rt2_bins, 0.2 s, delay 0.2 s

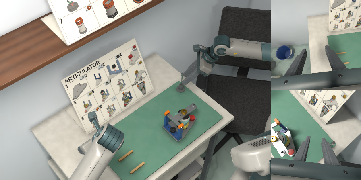R 562 -483 183, 45 25 -86, 49 -87 -1, 37. L 616 117 343, 55 -12 -83, -22 -98 0, 60. Camera 38 586 1522, 39 -51 -77, -81 -59 -2

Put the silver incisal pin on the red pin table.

0 135 115 129 128 126 116 181 128 128 128 128 128 128 135
